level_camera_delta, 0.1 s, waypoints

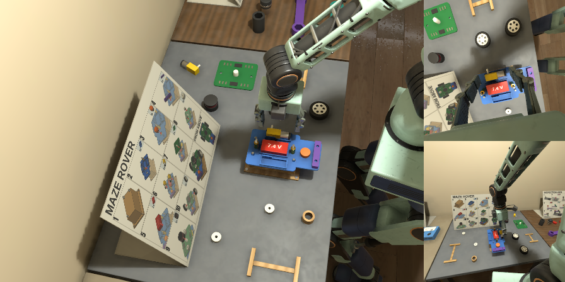R 92 1015 670, 3 98 17, 98 0 -22, 80. Base. Camera 1140, -7 85 52, 100 8 0

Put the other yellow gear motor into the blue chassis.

R501491505500500500500 B501500500
